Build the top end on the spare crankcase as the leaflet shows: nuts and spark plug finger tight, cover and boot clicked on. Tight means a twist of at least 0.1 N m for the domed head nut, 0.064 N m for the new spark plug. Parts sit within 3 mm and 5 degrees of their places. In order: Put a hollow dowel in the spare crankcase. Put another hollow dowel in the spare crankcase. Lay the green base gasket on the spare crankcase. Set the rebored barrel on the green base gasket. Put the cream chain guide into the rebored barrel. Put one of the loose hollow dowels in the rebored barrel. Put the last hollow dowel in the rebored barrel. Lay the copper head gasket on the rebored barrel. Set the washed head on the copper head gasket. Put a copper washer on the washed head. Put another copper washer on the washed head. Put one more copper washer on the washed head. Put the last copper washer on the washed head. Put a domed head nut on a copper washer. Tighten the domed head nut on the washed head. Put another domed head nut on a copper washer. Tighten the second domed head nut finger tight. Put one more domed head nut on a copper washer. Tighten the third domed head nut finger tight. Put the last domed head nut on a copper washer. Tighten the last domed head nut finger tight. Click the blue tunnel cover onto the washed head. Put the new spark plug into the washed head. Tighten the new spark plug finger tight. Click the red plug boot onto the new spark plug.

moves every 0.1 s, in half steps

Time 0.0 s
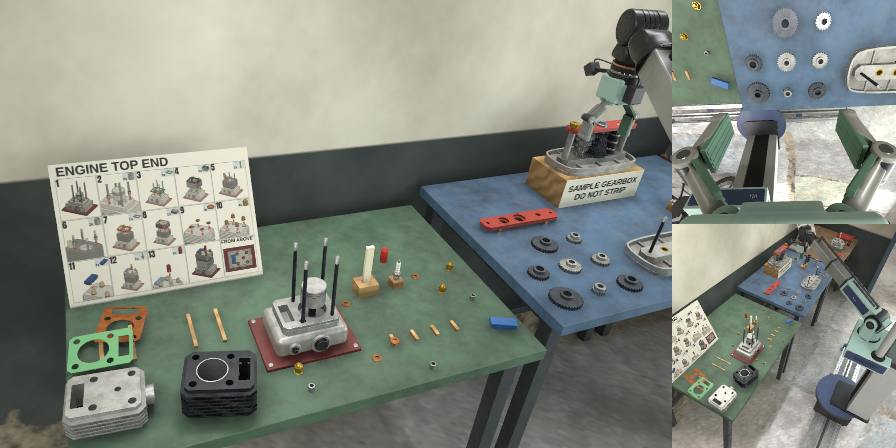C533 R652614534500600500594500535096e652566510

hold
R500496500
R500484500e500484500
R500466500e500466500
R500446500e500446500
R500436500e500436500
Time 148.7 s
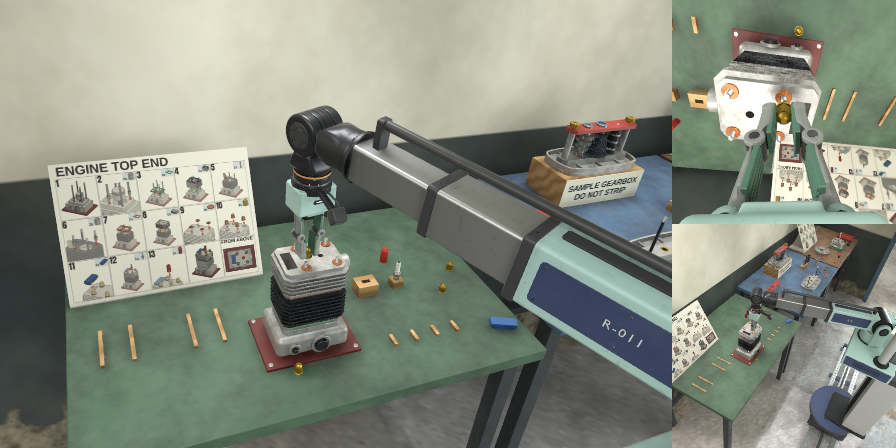C533 R497649466500600500414500449014e515593448

R500510500
R500520500
R500528500
R500528500
R500520500
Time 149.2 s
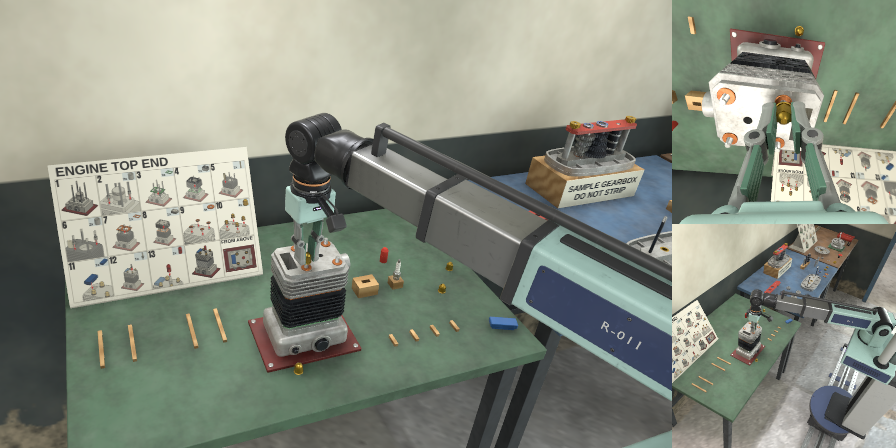C533 R497652466500600500414500449014e515597448

hold
hold
R500502500500546500500
R500502500500592500500
R500502500500630500500
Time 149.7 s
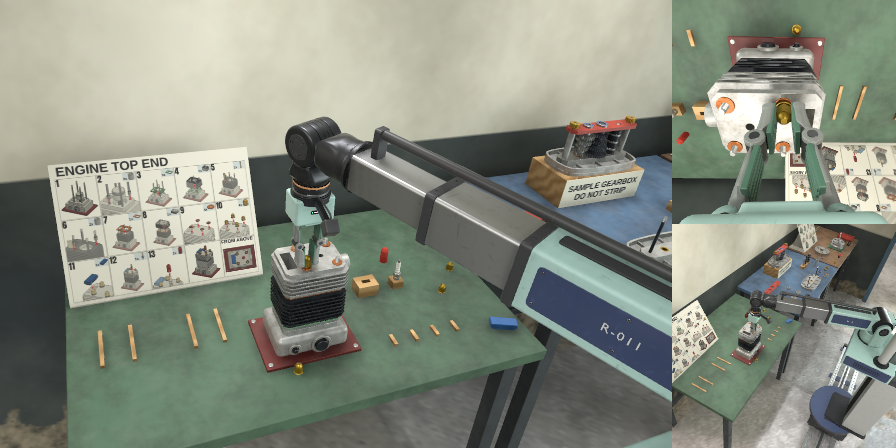C533 R497653466500600500405500468014e515598448

R500502500500642500500
R500502500500646500500
R500502500500648500500
R500502500500648500500
R500502500500646500500
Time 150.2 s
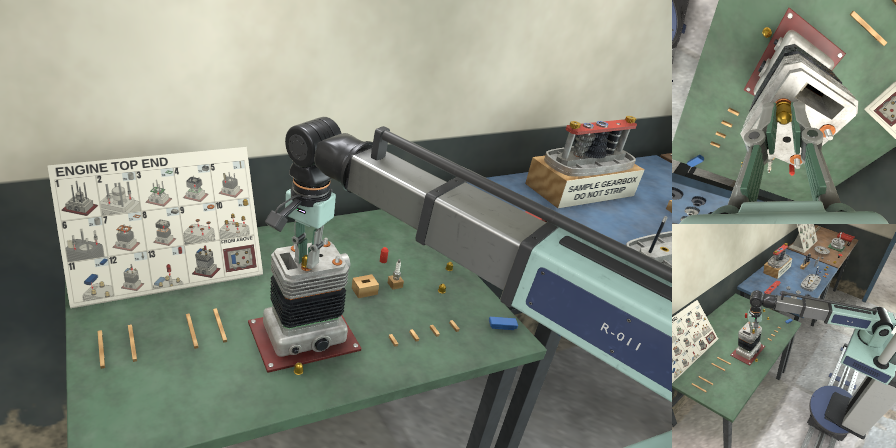C533 R497653466500600500423500564014e515598448

R500502500500646500500
R500502500500646500500
R500502500500646500500
R500502500500646500500
R500502500502646501500
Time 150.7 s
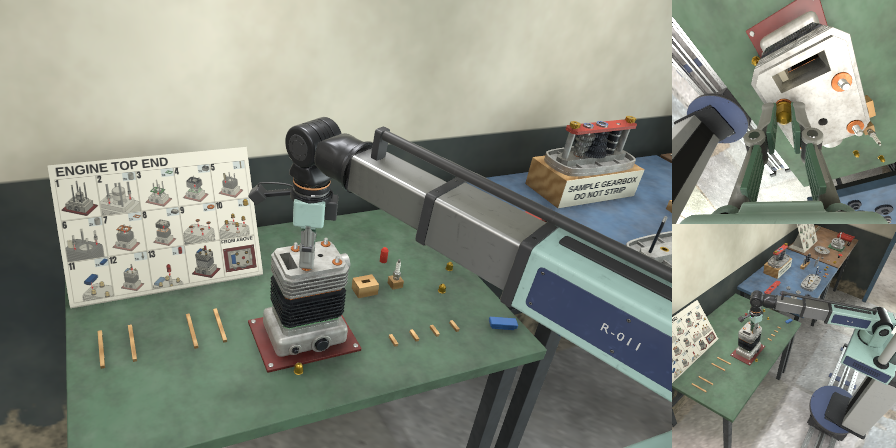C533 R497653466500600500517500599014e515598448

R500502500502646501500
R500502500500646500500
R500502500499646502500
R500502500499646502500
R500502500499646502500
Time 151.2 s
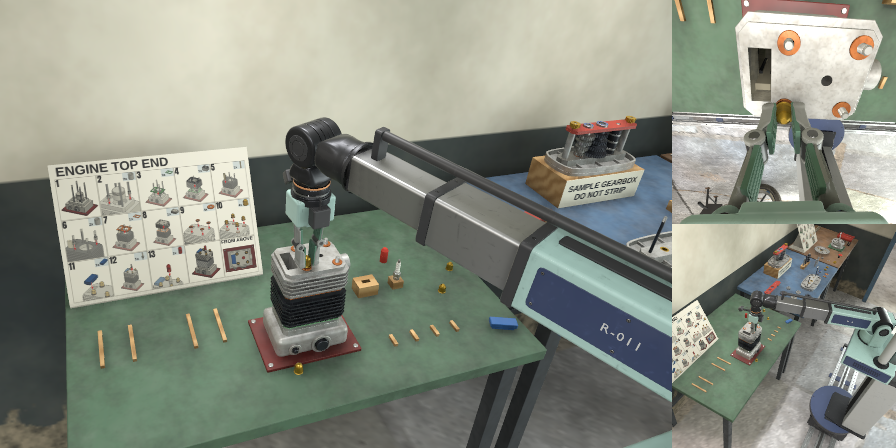C533 R497653466500600500594500535014e515598448

R500502500500646500500
R500502500500646500500
R500502500500646500500
R500502500499646502500
R500502500499646502500
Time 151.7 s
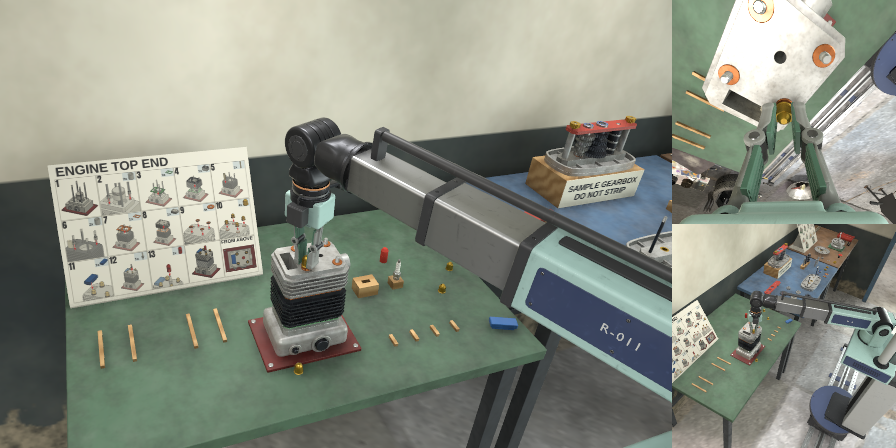C533 R497654466500600500577500436014e515598448

R500502500499646502500
R500502500500646500500
R500502500500646500500
R500502500500646500500
R500502500500638500500
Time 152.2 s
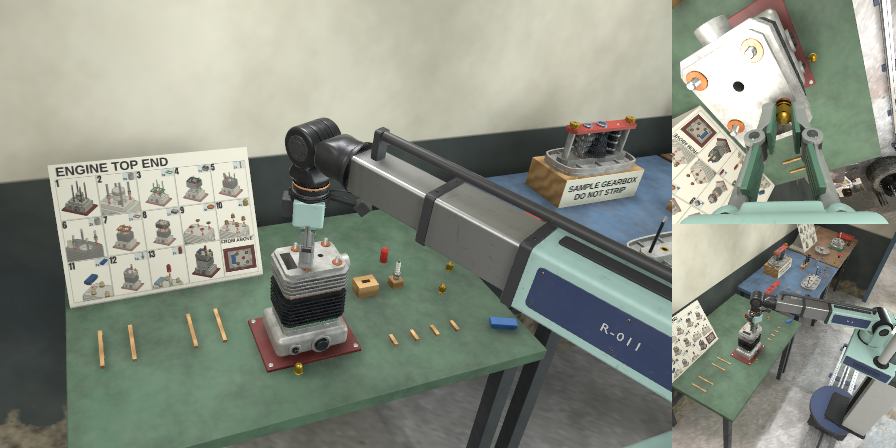C533 R497654466500600500484500401014e515598448

R500502500500600500500
hold
R500502500500520500500
hold
hold
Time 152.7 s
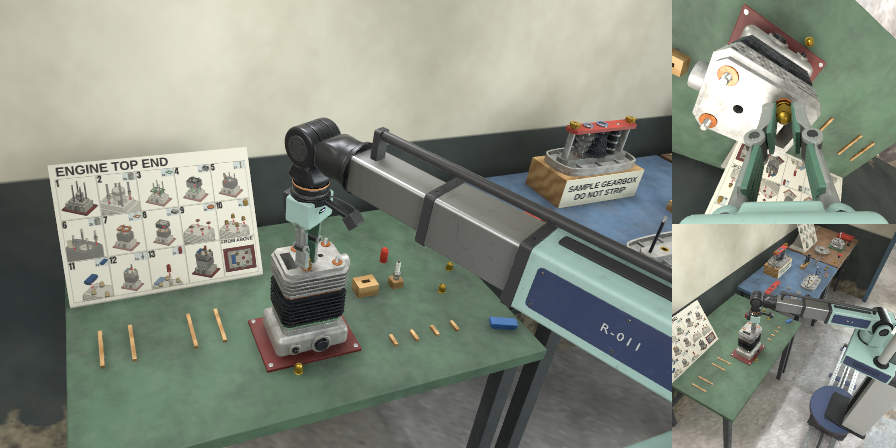C533 R497654466500600501443500418014e514598448

hold
R500502500500500500515
R500502500500500500508
hold
hold
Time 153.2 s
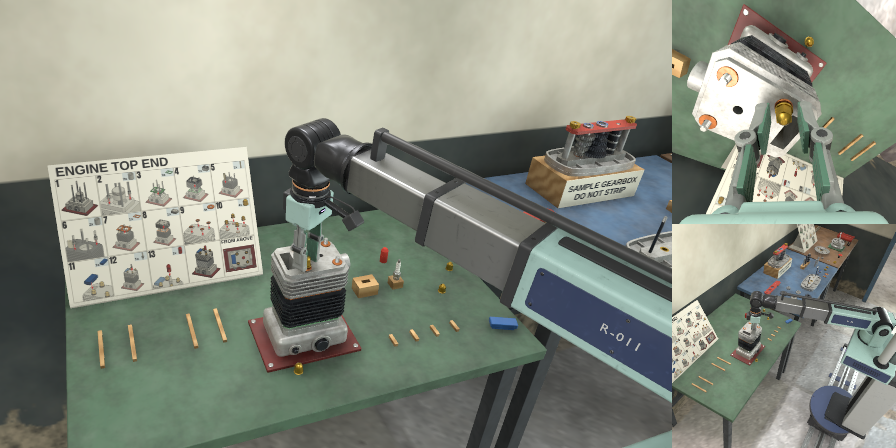C533 R497654466500600501443500418027e514598448

R500500500500472500500
R500500500500426500500
R500500500500384500500
R500500500500360500500
R500500500500352500500
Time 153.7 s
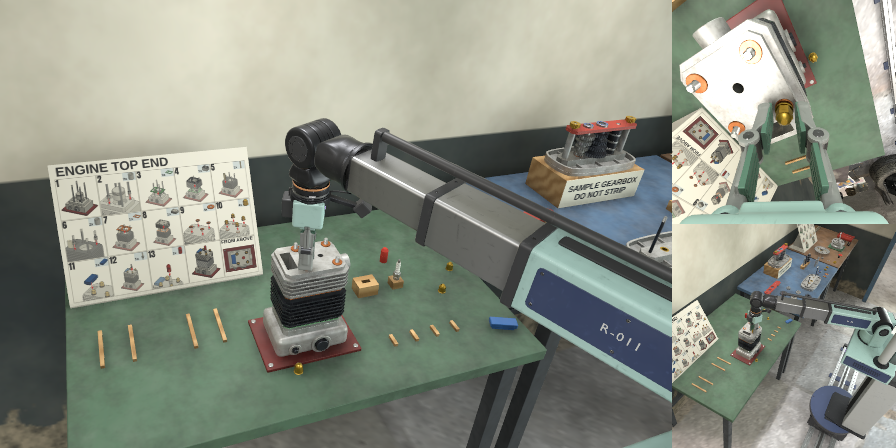C533 R497654466500600501503501400022e515598448

R500500500500348500500
R501500498500348500500
R501500498500348500500
R501500498501348498500
R500500500501348498500
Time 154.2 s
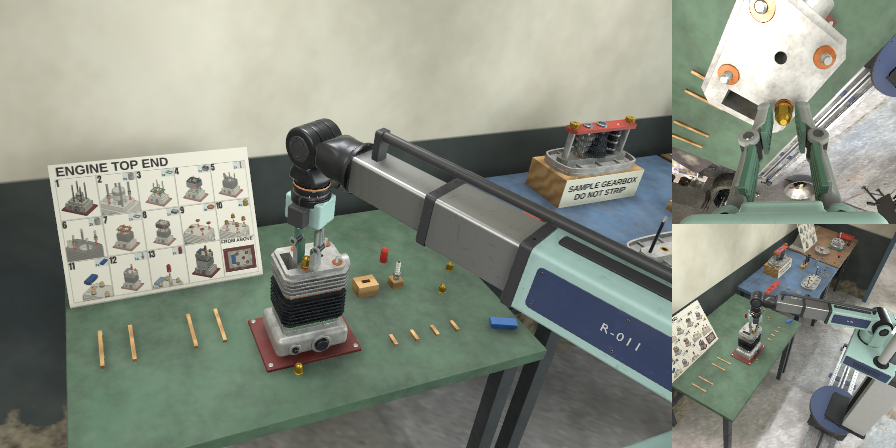C533 R497654466500600500590500456022e515598448

R500500500501346498500
R500500500500346500500
R502500501500348500500
R502500501500348500500
R500500500500348500500
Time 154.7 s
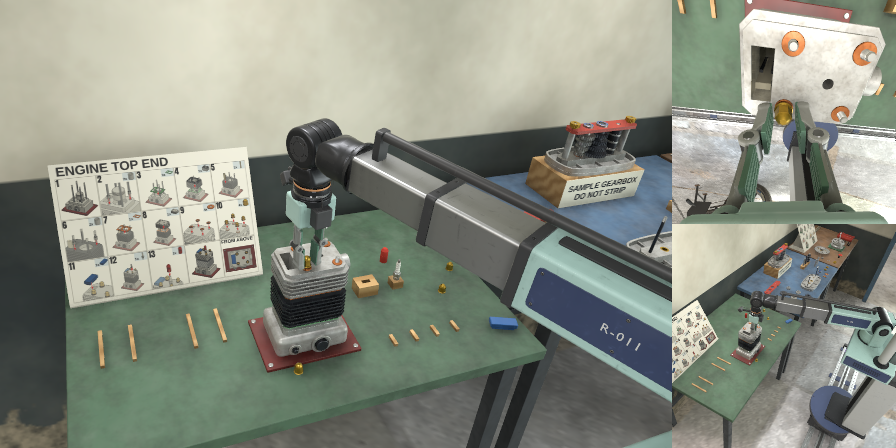C533 R497654466500600500580500559022e515598448

R500500500501348498500
R500500500501348498500
R499500502501348498500
R499498502500348500500
R499498502500346500500
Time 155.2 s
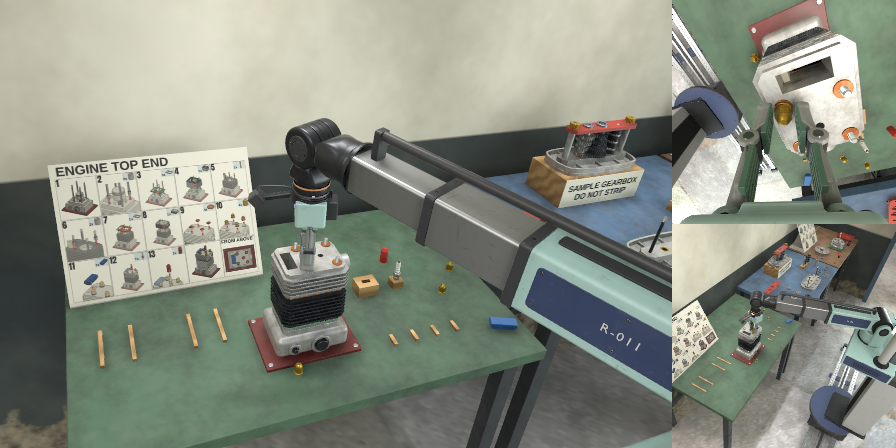C533 R497654466500600500485500599022e515598448

R500500500500346500500
R500500500500348500500
R500500500500348500500
R500500500500348500500
R500500500500374500485
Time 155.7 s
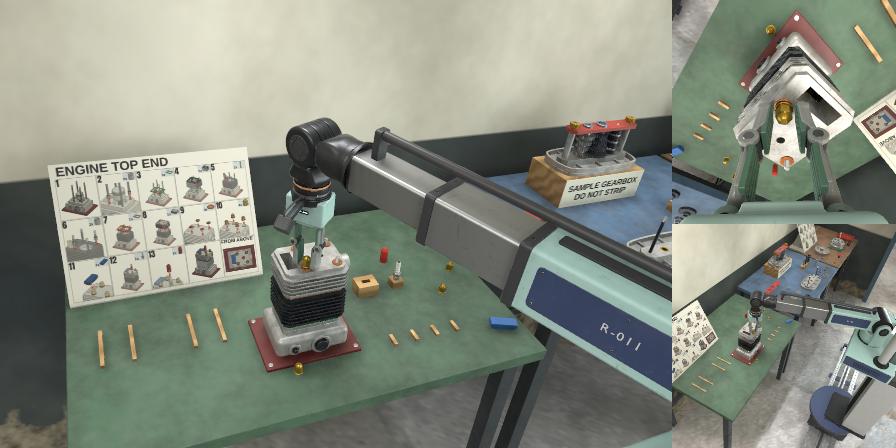C533 R497654466500600500405500532022e515598448

R500500500500420500500
hold
hold
hold
hold
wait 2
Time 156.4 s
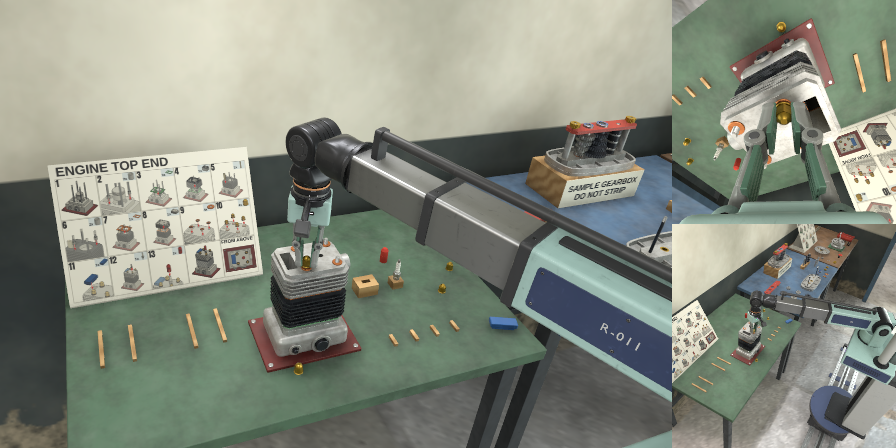C533 R497654466500600500400500508014e515598448

R500500500500548500500
R500500500500596500500
R500500500500634500500
R500500500500648500500
R500500500500652500500
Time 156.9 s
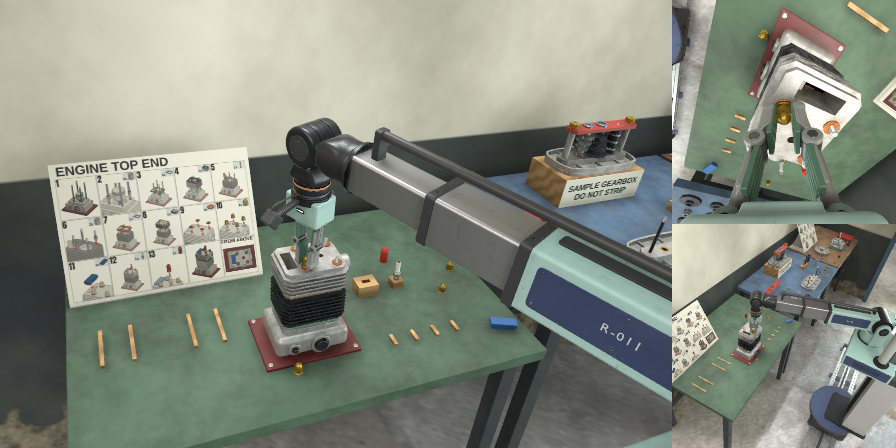C533 R497654466500600500424500565014e515598448

R500500500500652500500
R500500500500652500500
R500500500500652500500
R500500500500652500500
R500500500500652500500
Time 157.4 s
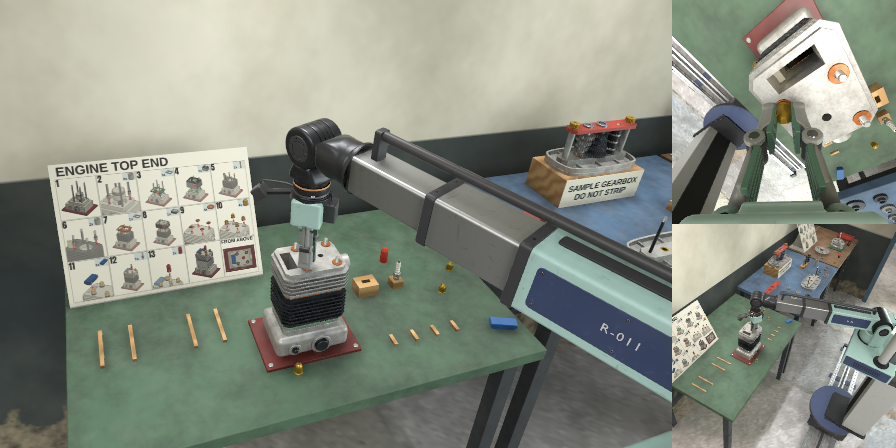C533 R497654466500600500533500594014e515598448

R500500500499652502500
R500500500499654502500
R500500500499654502500
R500500500500654500500
R500500500500652500500
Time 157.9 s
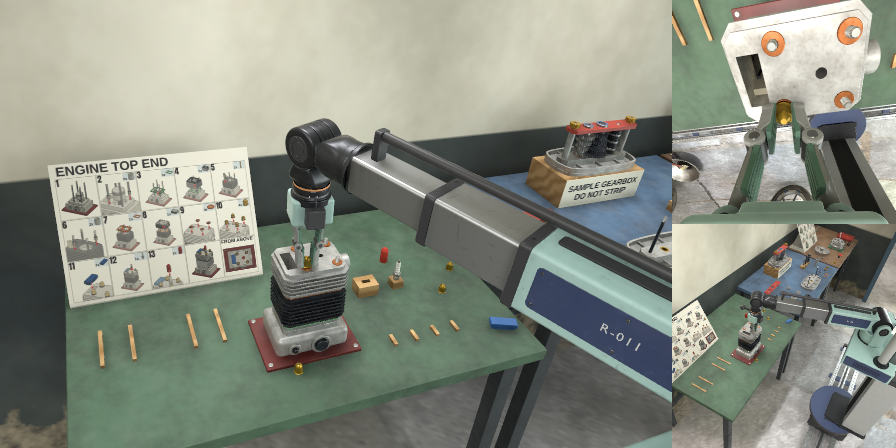C533 R497654466500600500599500514014e515598448

R500500500500652500500
R500500500500652500500
R499500502499652502500
R499500502499652502500
R499500502499652502500
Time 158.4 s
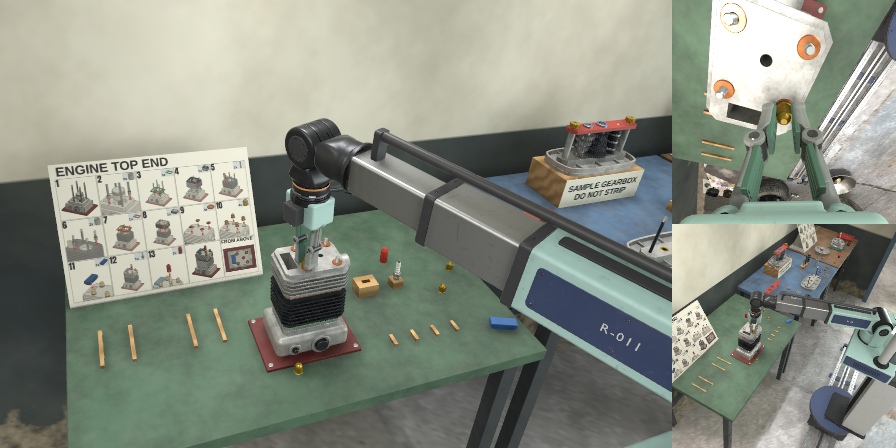C533 R497654466500600500558500419014e515598448

R500500500500652500500
R500500500500654500500
R500500500500654500500
R502500501500646500500
R502500501500604500500
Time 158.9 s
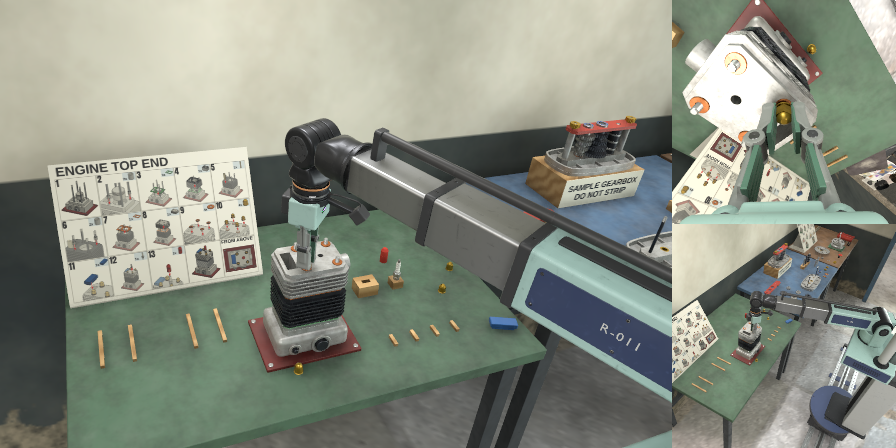C533 R497654466500600500457500410014e515598448

hold
R500500500500520500500
R500500500500506500500
hold
hold
hold
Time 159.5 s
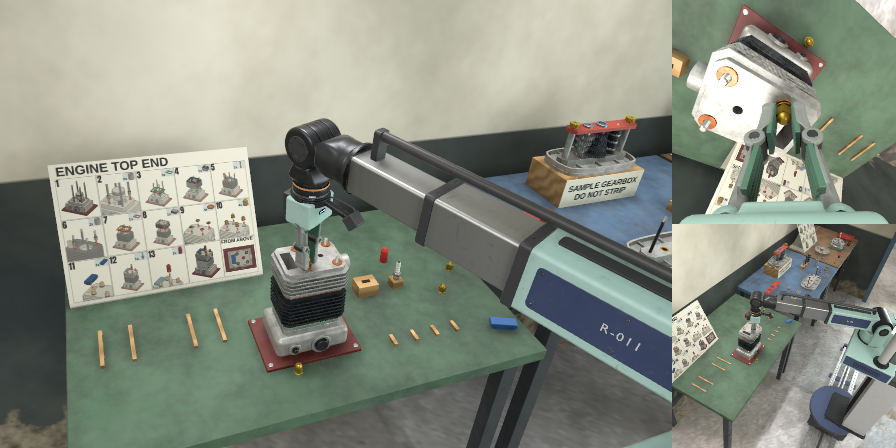C533 R497654466500600500443500418014e515598448

R500500500500500500514
R500500500500500500508
hold
hold
R500500500500474500500
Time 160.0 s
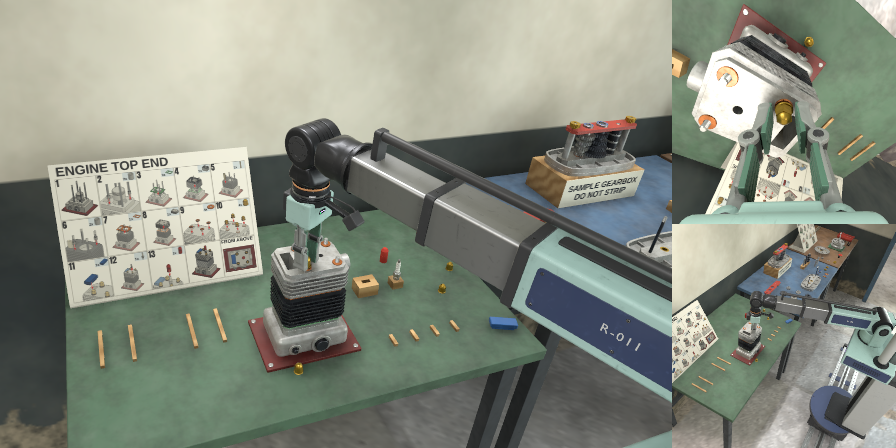C533 R497654466500600500443500418022e515598448

R500500500500428500500
R500500500500384500500
R500500500500360500500
R500500500500350500500
R501500498500348500500
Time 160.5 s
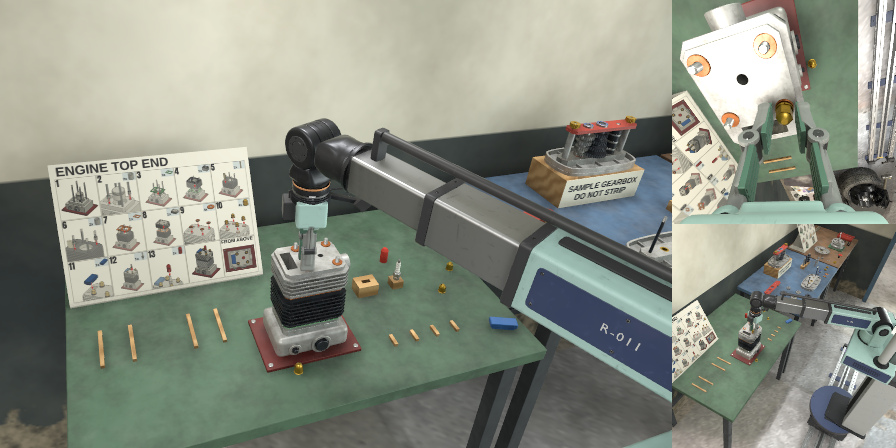C533 R497654466500600500524500403022e515598448

R501500498500348500500
R501500498500348500500
R500500500500348500500
R500500500500348500500
R500500500500348500500
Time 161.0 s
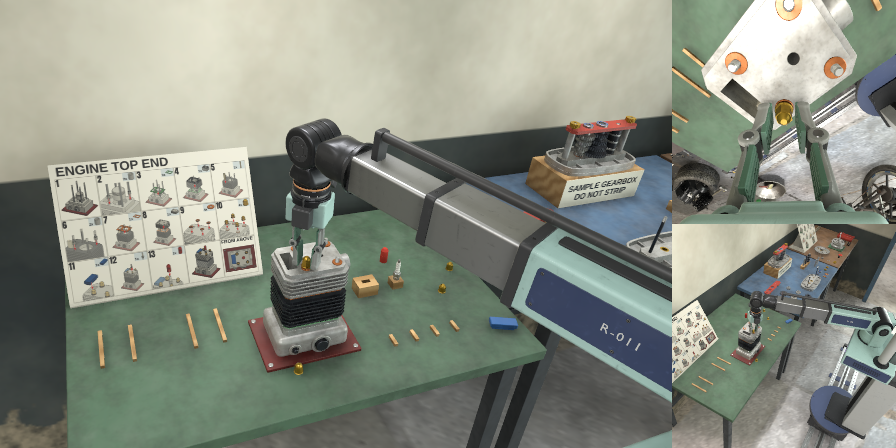C533 R497654466500600500597500476022e515598448

R500500500503346499500
R500500500503346499500
R500500500500348500500
R502500501500348500500
R502500501500348500500
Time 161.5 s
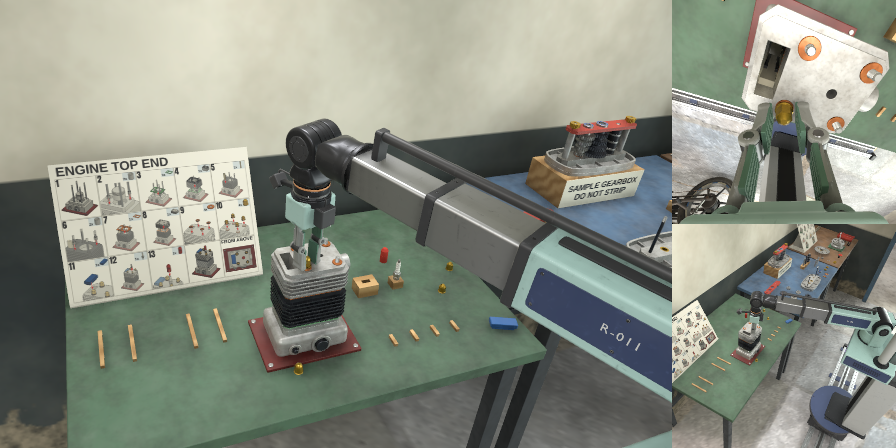C533 R497654466500600500566500575022e515598448

R502500501501348498500
R500500500501348498500
R499500502501348498500
R499500502500346500500
R500500500500346500500
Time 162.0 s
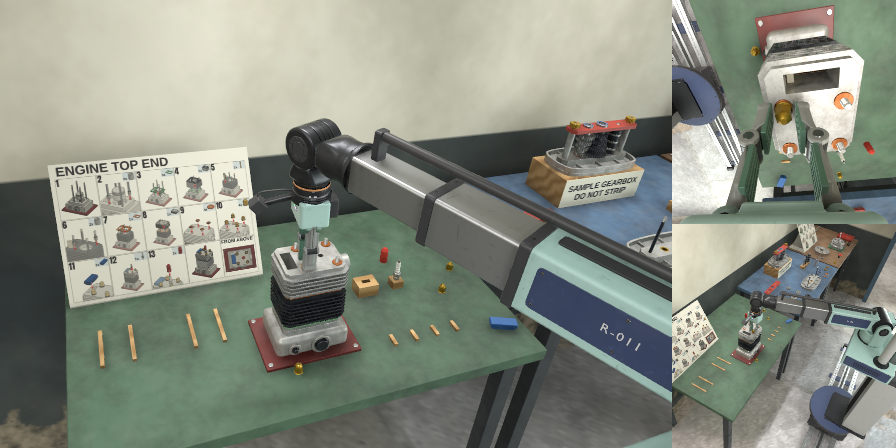C533 R497654466500600500463500593022e515598448

R500500500500348500500
R500500500500348500500
R498500499500348500500
R498500499500374500485
R500500500500420500500
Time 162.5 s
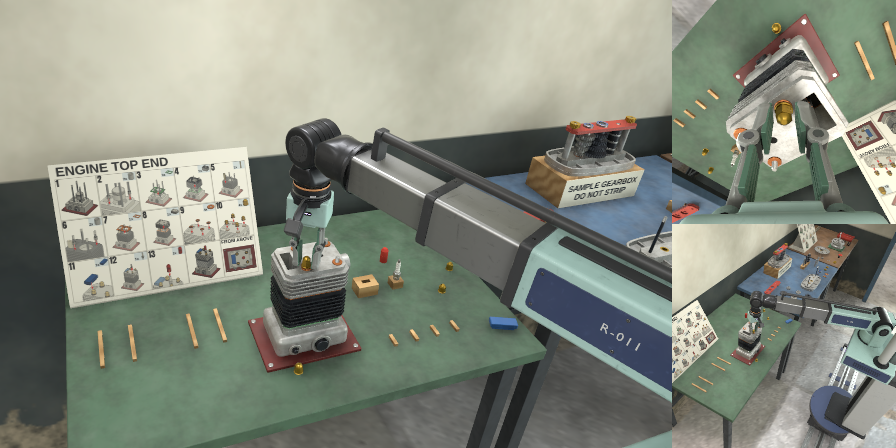C533 R497654466500600500403500524022e515598448

hold
hold
hold
hold
R500500500500548500500
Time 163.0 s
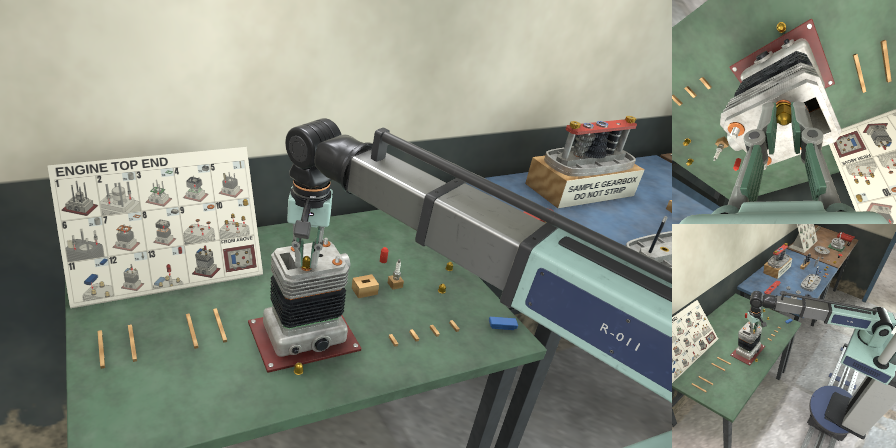C533 R497654466500600500400500509014e515598448

R500500500500596500500
R500500500500634500500
R502500501500648500500
R502500501500652500500
R502500501500652500500
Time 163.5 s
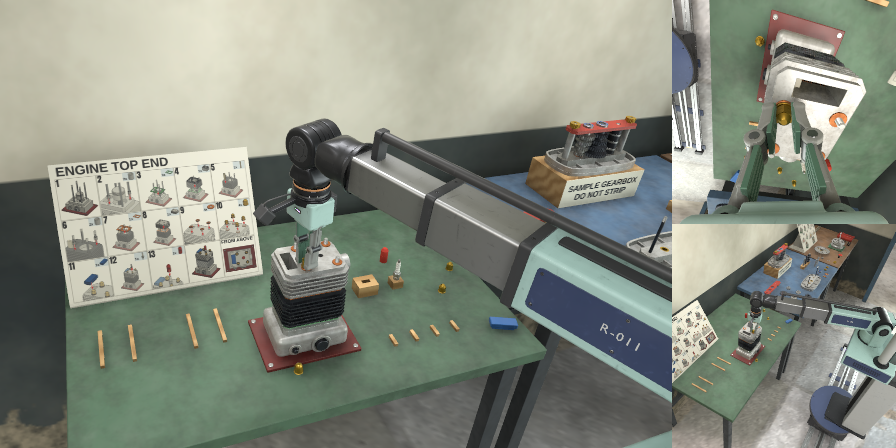C533 R497654466500600500449500586014e515598448

R500500500500652500500
R500500500500652500500
R500500500500652500500
R500500500500652500500
R500500500500654500500
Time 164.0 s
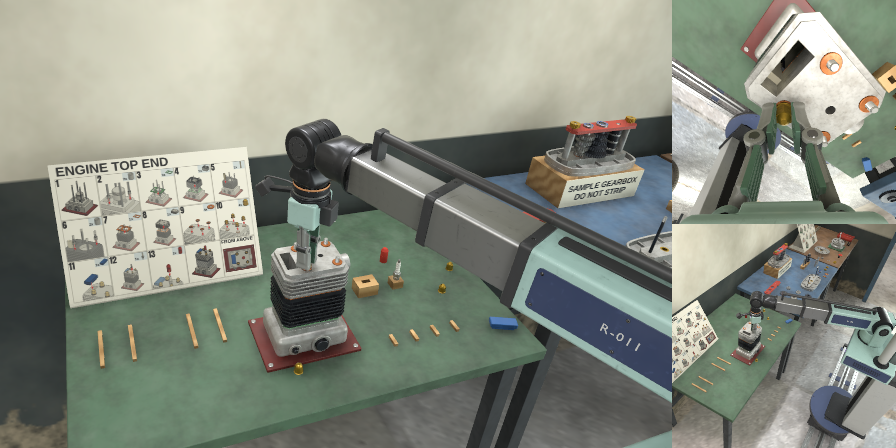C533 R497654466500600500543500590014e515598448

R500500500500654500500
R500500500499652502500
R500500500499652502500
R500500500499652502500
R500500500500654500500
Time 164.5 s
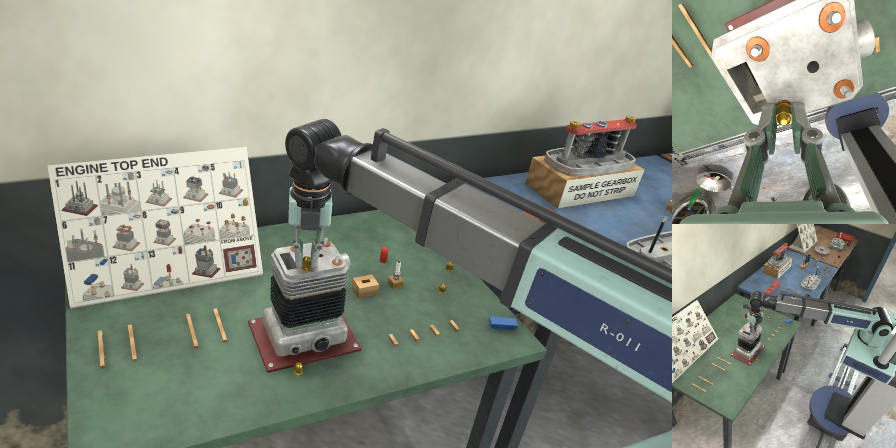C533 R497654466500600500600500492014e515598448

R500500500500652500500
R500500500500652500500
R500500500499652502500
R500500500499654502500
R500500500499654502500
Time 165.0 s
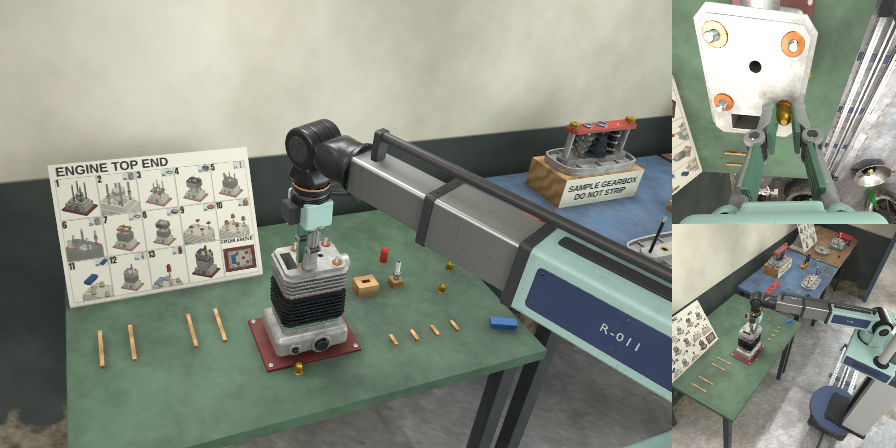C533 R497654466500600500539500408014e515598448

R500500500500652500500
R500500500500652500500
R499500502500644500500
R499500502500604500500
R500500500500558500500
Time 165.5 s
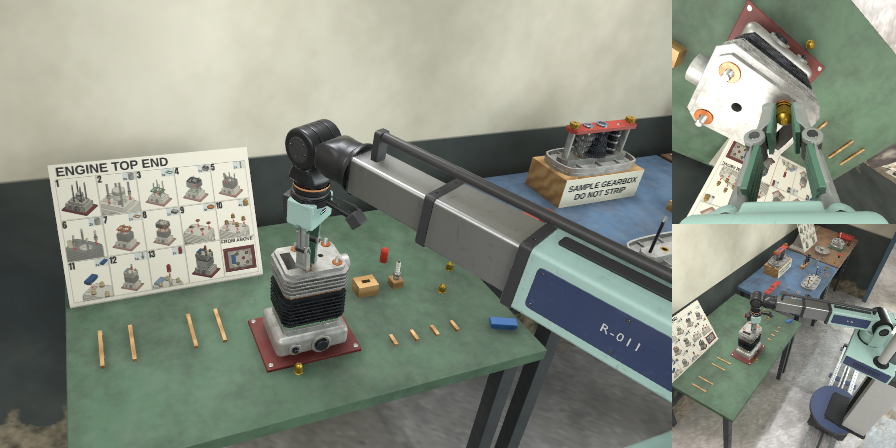C533 R497654466500600500451500413014e515598448

hold
hold
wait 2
R500500500500500500514
R500500500500500500508
hold
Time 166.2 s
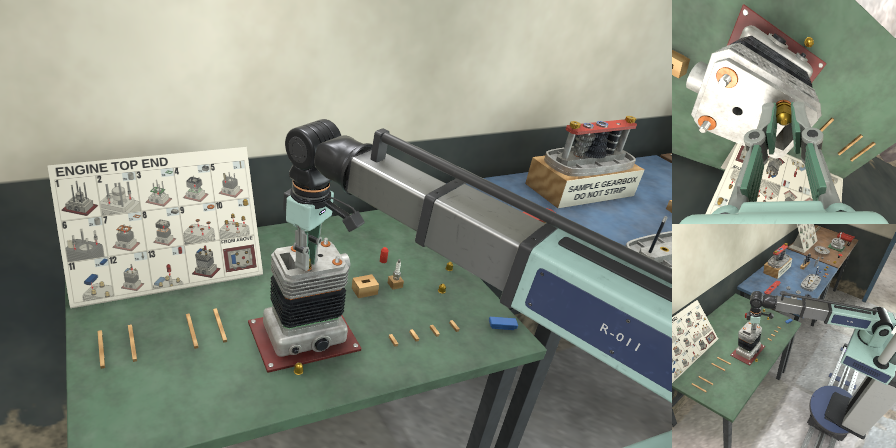C533 R497654466500600500443500418014e515598448

hold
hold
hold
R500500500500474500500
R500500500500428500500
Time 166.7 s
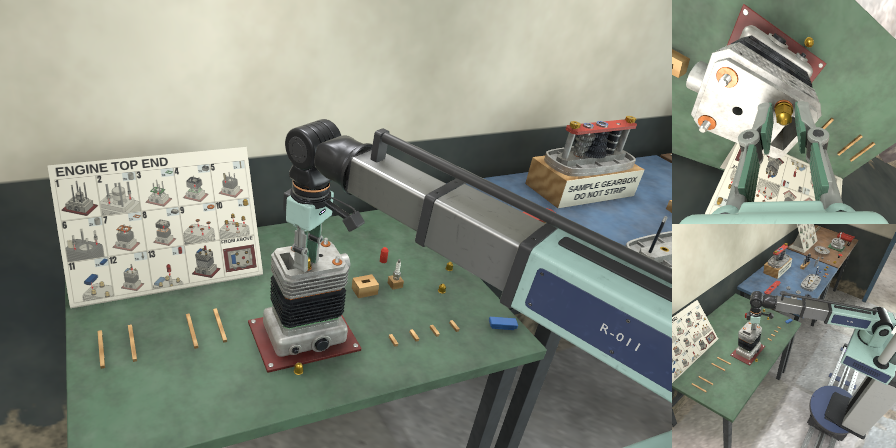C533 R497654466500600500445500416022e515598448

R500500500500384500500
R500500500500360500500
R500500500500350500500
R500500500500348500500
R500500500500348500500
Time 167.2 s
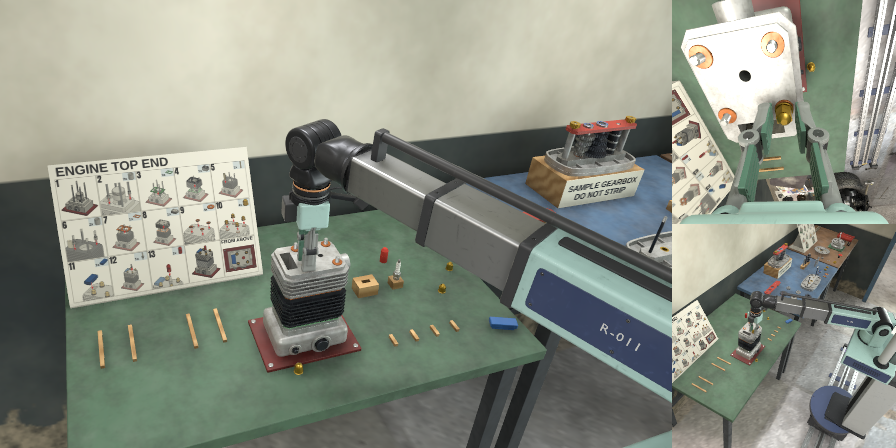C533 R497654466500600500524500403022e515598448

R500500500500348500500
R500500500500348500500
R501500498501348498500
R501500498503348499500
R500500500500346500500
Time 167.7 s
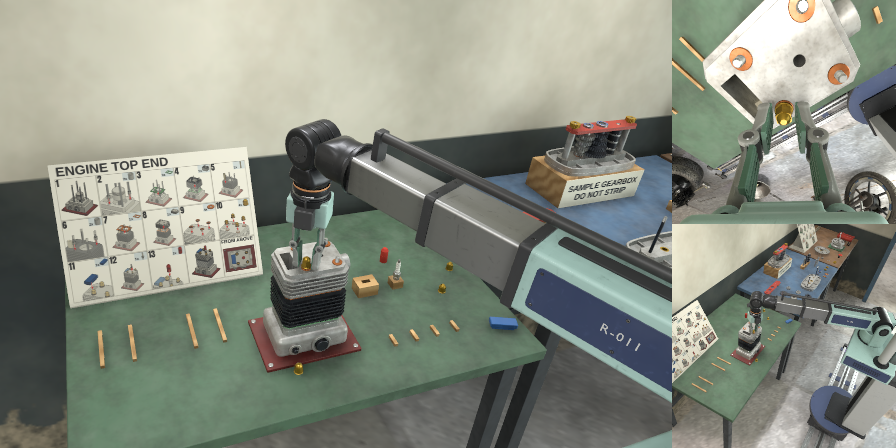C533 R497654466500600500599500487022e515598448

R500500500500346500500
R501500503500348500500
R500500500500348500500
R500498500500348500500
R500500500501348498500
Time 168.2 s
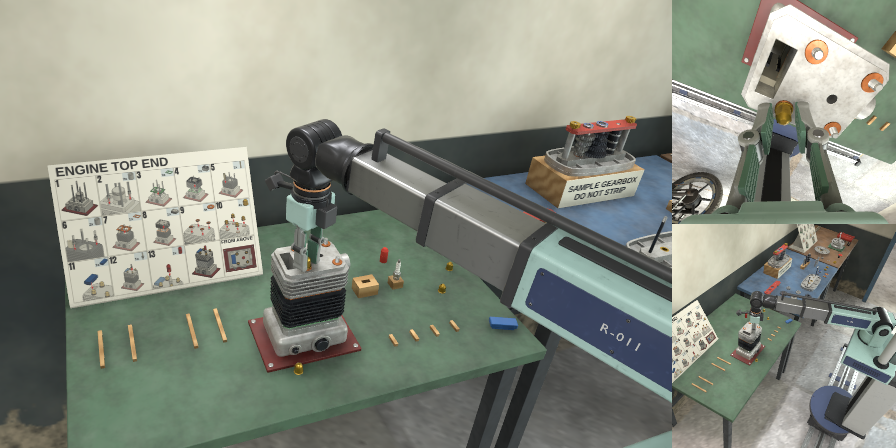C533 R497654466499600500566500575022e515598448

R500500500501348498500
R500500500501348498500
R500500500500346500500
R499500502500346500500
R499500502500348500500
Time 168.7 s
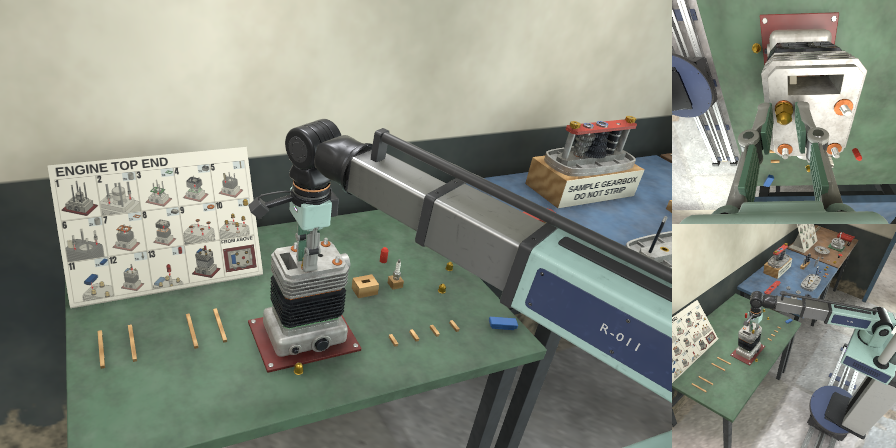C533 R497654466500600500453500588022e515598448

R499500502500348500500
R500500500500348500500
R500500500500374500485
R500500500500420500500
hold
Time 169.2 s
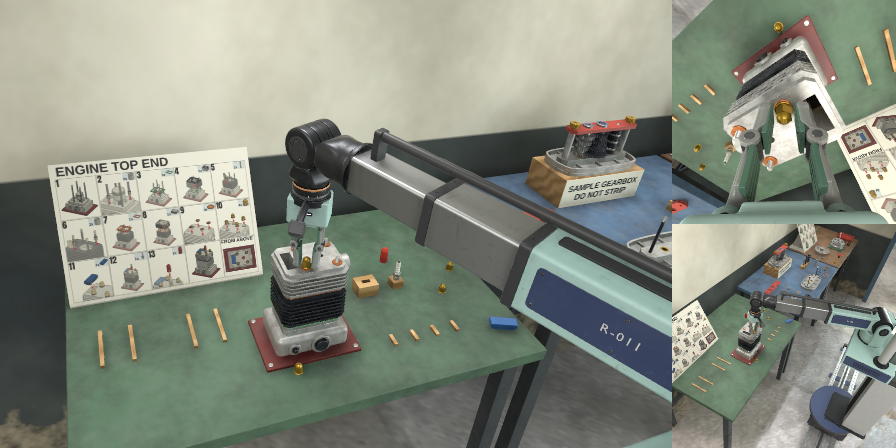C533 R497654466500600500401500513015e515598448

hold
hold
hold
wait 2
R500500500500548500500
R500500500500596500500
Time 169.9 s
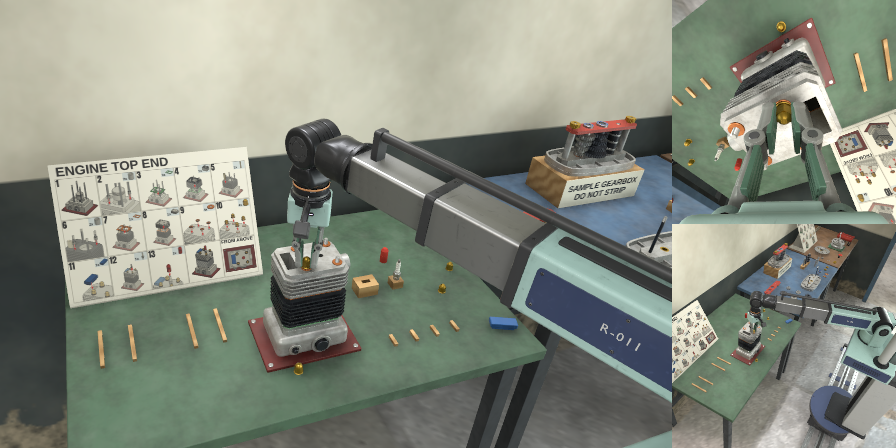C533 R497654466500600500401500513014e515598448

R500500500500634500500
R500500500500648500500
R500500500500652500500
R500500500500652500500
R500500500500652500500
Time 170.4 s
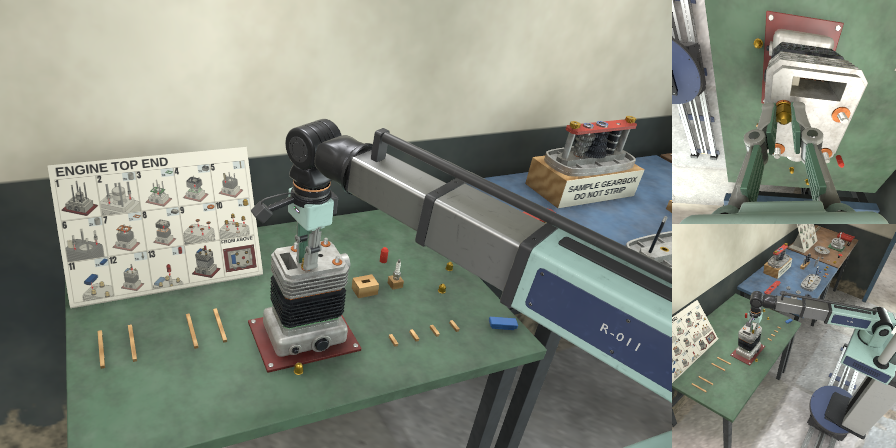C533 R497654466500600500459500591014e515598448

R500500500500652500500
R500500500500652500500
R500500500500652500500
R500500500500652500500
R500500500502654501500
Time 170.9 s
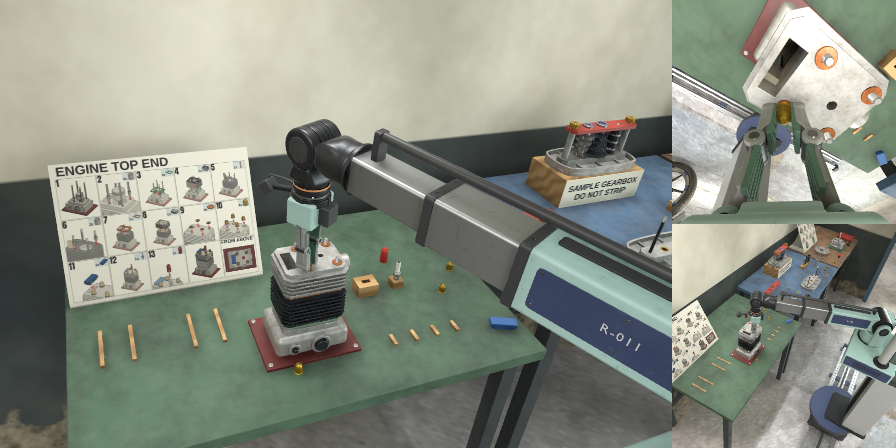C533 R497654466500600500562500579014e515598448

R500500500502654501500
R500500500500654500500
R499500502499652502500
R499500502499652502500
R499500502499652502500
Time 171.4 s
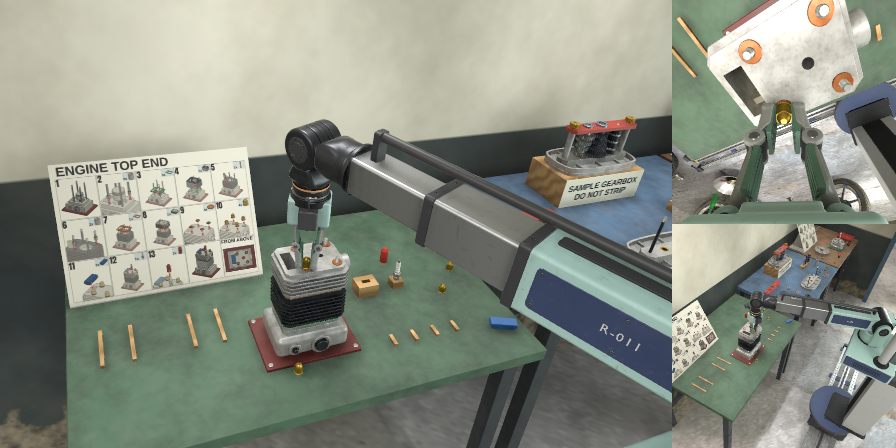C533 R497654466500600500598500482014e515598448

R499500502500652500500
R499500502500652500500
R499500502500652500500
R499500502500654500500
R500500500500654500500
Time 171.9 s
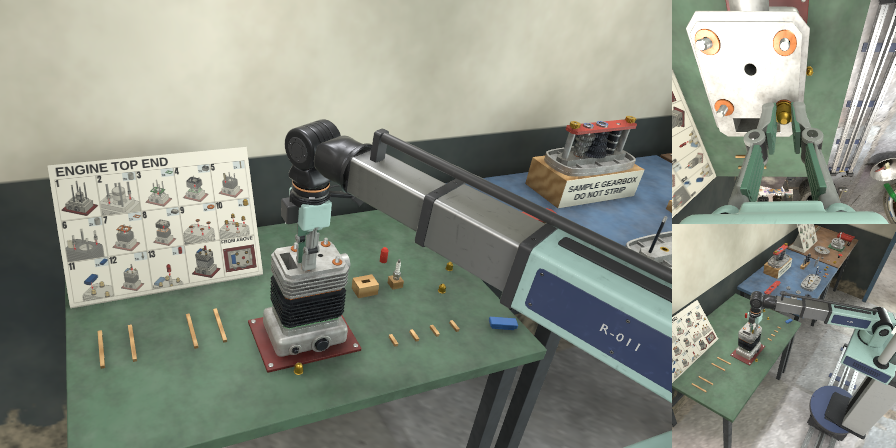C533 R497654466500600500529500404014e514598448

R502500501500652500500
R502500501500644500500
R502500501500604500500
R500500500500558500500
hold
